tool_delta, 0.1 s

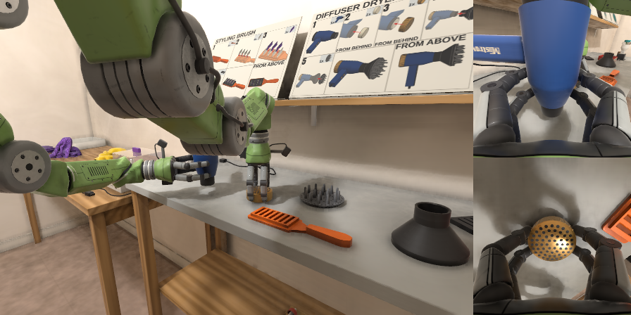R 55 273 725, 0 100 0, -19 0 -98, 60, tips 19 -38 146, 18 38 146, -18 38 146, -18 -38 146. L -104 200 769, 99 0 11, 11 0 -99, 68, tips 19 43 146, 18 -42 146, -18 -33 146, -18 35 146. Base. Camera 293, -1 22 97, 100 4 0

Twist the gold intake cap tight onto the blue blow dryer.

R499501487500500497485t499528492i500460486m500459486r500541487 L501500500500500500485t500472494i501542487m501540485r501459484 B500500500
